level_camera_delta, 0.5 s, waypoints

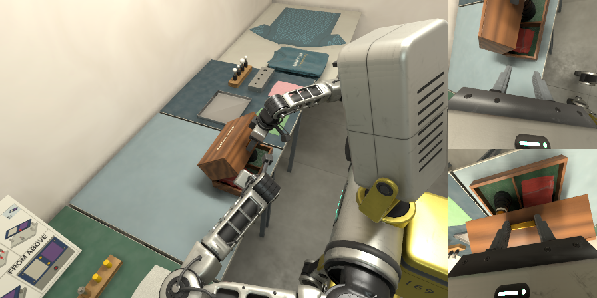R 61 730 707, -33 93 17, -45 0 -89, 50. L 28 715 500, -17 79 59, 79 47 -40, 44. Base. Camera 910, -5 73 68, 100 6 0

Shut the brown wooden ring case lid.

R524529487504500507496 L500500500500500500501
